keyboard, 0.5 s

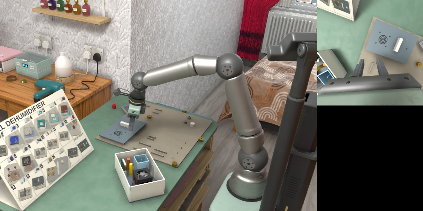R -82 808 1311, -16 98 7, 4 -7 100, 36. Base. Camera 921, 2 47 88, 100 -5 0

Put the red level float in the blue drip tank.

> a33 f8 w109 i2 e13 j4
